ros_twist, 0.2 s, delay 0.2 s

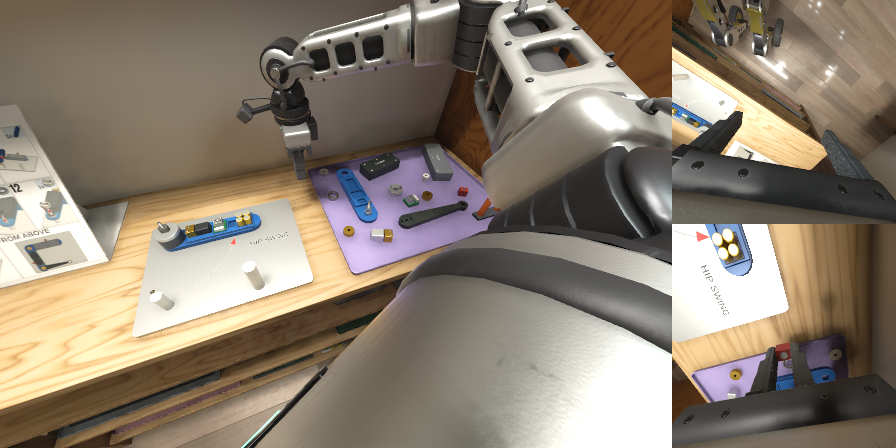R 477 -283 103, 0 0 -100, 90 -43 0, 19. L 300 310 353, 0 0 -100, 0 100 0, 110. Base. Head -42 50. Camera 97 -52 434, 48 -43 -77, -67 -74 0

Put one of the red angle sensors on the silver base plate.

right_twist: {linear: {x: 0.054, y: 0.271, z: -0.018}, angular: {x: 0.00, y: 0.00, z: 0.06}}
right_gripper: {position: 0.000}
left_twist: {linear: {x: 0.000, y: 0.000, z: 0.000}, angular: {x: 0.00, y: 0.00, z: 0.00}}
left_gripper: {position: 0.110}
cmd_vel: {linear: {x: 0.000, y: 0.000}, angular: {z: 0.00}}
head: {pan: 0.00, tilt: 0.00}
